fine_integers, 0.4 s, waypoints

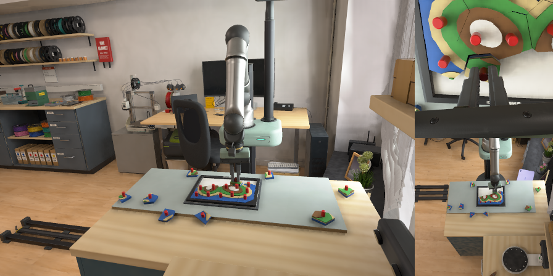R 498 32 58, 0 0 -100, 12 -99 0, 11. Base. Camera 1441 170 544, -92 -24 -31, -23 97 -6
49792,3241,5763,31352,1909,-54,1058,0,0,0

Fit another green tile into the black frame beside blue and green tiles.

50018,3318,4911,31352,1915,-37,48,3,-9,0
